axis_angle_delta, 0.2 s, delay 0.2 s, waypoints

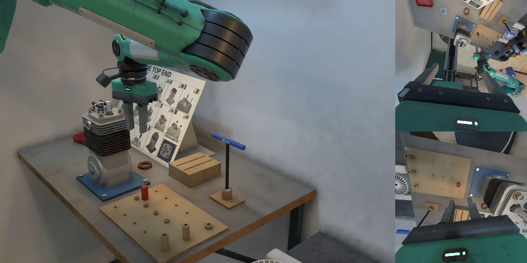R 372 -243 212, 0 0 -100, -10 100 0, 31. L 602 -62 559, -55 -7 -83, -1 -100 9, 110. Base. Camera -348 -987 610, 74 56 -38, 60 -80 -1

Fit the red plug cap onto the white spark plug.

right position: -0.1 -1.0 -8.6; rotation: -0.07 -0.03 -1.00 2.8
left position: 0.1 0.1 -0.1; rotation: 0.70 0.71 -0.03 0.2
base: 0.1 0.0 0.0
